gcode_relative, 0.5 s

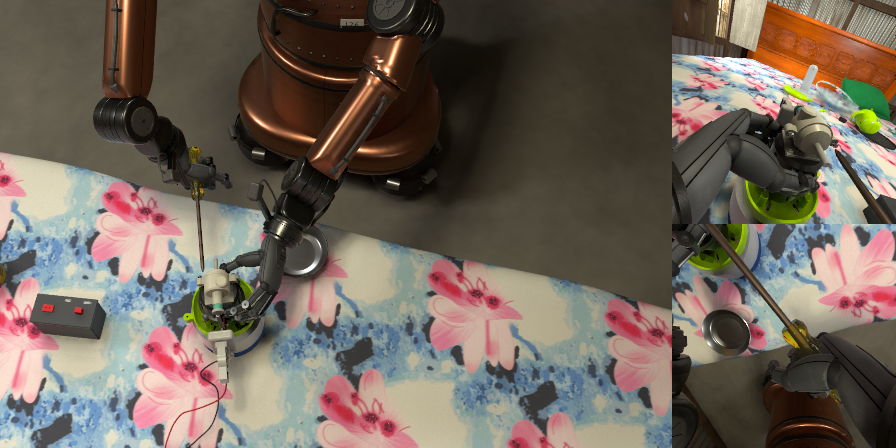R 580 -59 152, -34 85 -40, 15 -37 -92, 0, tips 26 44 97, 17 33 55, 5 33 55, -8 28 50. L 773 -6 138, 55 -76 -34, -81 -59 0, 56, tips 12 -3 105, 18 -72 106, 4 -72 105, -11 -76 102. Camera 1172 264 1273, -44 -11 -89, -25 97 1

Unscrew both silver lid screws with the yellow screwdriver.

T1 G91 G1 X-0.7 Y0.7 Z6.2 A5.9 B2.4 C0.3 S0.0
T2 G91 G1 X0.0 Y0.0 Z0.0 A0.0 B0.0 C0.0 S40.8
